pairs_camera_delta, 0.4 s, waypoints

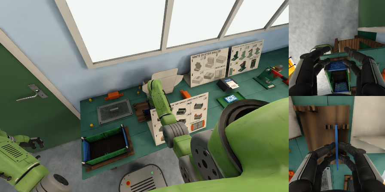R 63 90 902, 0 60 80, 34 76 -56, 1, tips 19 -8 146, 18 8 146, -18 8 146, -18 -8 146. L -554 286 589, 0 60 80, -16 -79 59, 34, tips 19 25 147, 18 -25 147, -18 -25 147, -18 25 147. Base. Head -20 53. Camera 1676, 0 -60 -80

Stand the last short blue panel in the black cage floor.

R: position x=+0 y=-7 z=-10 grip=-1 thumb thumb_x=+0 thumb_y=+24 thumb_z=-14 index index_x=+0 index_y=-33 index_z=-21 middle middle_x=+0 middle_y=-32 middle_z=-21 ring ring_x=+0 ring_y=+32 ring_z=-21 | L: position x=+0 y=+0 z=+0 grip=+1 thumb thumb_x=+0 thumb_y=+1 thumb_z=+0 index index_x=+0 index_y=+0 index_z=+0 middle middle_x=+0 middle_y=-1 middle_z=-1 ring ring_x=+0 ring_y=+1 ring_z=+0 | base forward=+0 left=+0 turn_left=+0.0
